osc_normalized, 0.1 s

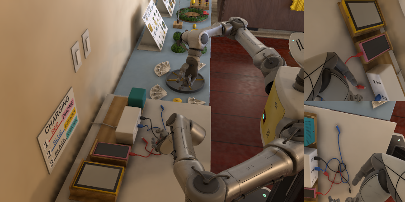R 508 -169 1043, 38 88 -29, -27 -20 -94, 17, tips 15 27 134, 16 74 135, 7 47 80, -11 43 72. L 580 64 917, 50 -80 -35, -35 -55 76, 11, tips 15 -31 134, 16 -69 135, 7 -47 80, -11 -44 72. Base. Camera 461 921 1805, 12 -77 -63, -98 -17 2

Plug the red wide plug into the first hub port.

[0.000, 0.000, 0.000, 0.000, 0.000, 0.000, 0.68, 0.000, 0.000, 0.000, 0.000, 0.000, 0.000, 0.000, 0.000, 0.000, 0.000, 0.000, 0.000, 0.016, -0.026, -0.015, 0.095, -0.019, -0.040, 0.77, 0.000, 0.000, 0.000, 0.000, 0.000, 0.000, 0.000, 0.000, 0.000, 0.000, 0.000, 0.000, 0.000, 0.000, 0.000]
